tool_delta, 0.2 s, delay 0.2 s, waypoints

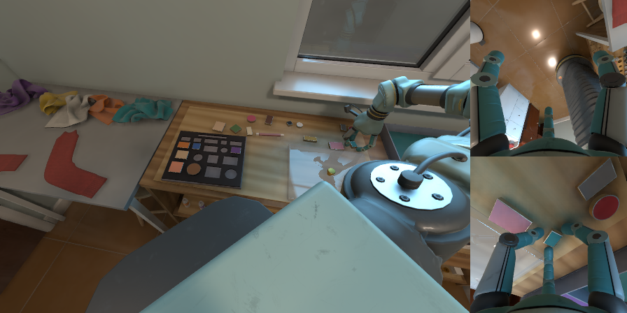R 477 572 478, 0 100 0, 100 0 9, 38, tips 0 -17 147, 28 16 147, -27 16 147. L -648 256 -22, 0 100 0, 20 0 98, 142, tips 0 82 147, 71 -41 147, -71 -41 147. Base. Head -34 54. Camera 599, 0 81 58, 100 0 0

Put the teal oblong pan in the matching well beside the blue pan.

R500500500500500501482t500509500i492495500m508496500 L500500500500500500500 B500500500
